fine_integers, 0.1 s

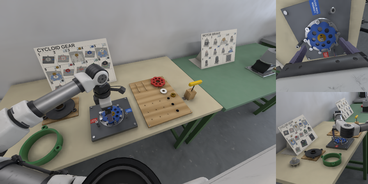R 611 2 63, 0 0 -100, -100 -2 0, 109. Base. Camera 246 -27 536, 66 -24 -72, -34 -94 0
61100,154,6271,-22376,22032,-40,10918,0,0,0

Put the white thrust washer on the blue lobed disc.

61747,-3115,7739,-23908,20418,93,10218,-1,-2,-1
